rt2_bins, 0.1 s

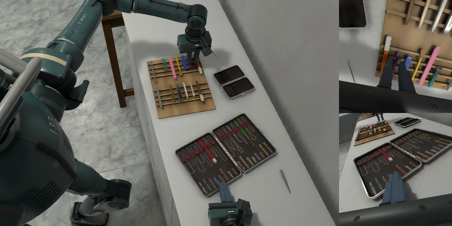R 536 100 818, -19 90 -39, 98 21 1, 0. L 386 563 829, -1 1 -100, -93 -36 0, 13. Base. Camera 422 -244 1747, -8 52 -85, 99 16 1

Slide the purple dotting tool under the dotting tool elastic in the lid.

0 128 128 128 128 128 128 254 128 127 125 128 128 128 226 128 128 128
